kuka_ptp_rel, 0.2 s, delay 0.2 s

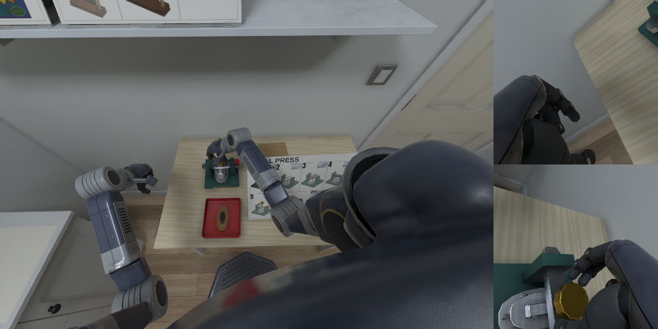R joints 2 22 -6 75 20 -65 -31, 560 -125 123, 0 -1 -100, 85 53 -1, 48, tips 15 15 125, 24 79 126, 6 78 125, -10 40 64, -22 40 59. L joints -3 20 1 93 8 -79 -23, 530 159 193, -1 10 -99, -92 40 5, 23, tips 15 -21 124, 15 -73 125, 6 -44 74, -10 -40 66, -21 -39 60. Torso joints 760. Base. Head -27 57. Camera 96 -32 788, 49 -25 -84, -46 -89 0

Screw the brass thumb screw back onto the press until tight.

R: PTP_REL {A1 0.46, A2 10.94, A3 -3.08, A4 -16.47, A5 7.71, A6 -9.88, A7 -24.53}
R: GRIP(48.3)
L: PTP_REL {A1 0.00, A2 -0.05, A3 0.00, A4 0.09, A5 0.00, A6 -0.02, A7 0.01}
L: GRIP(22.2)
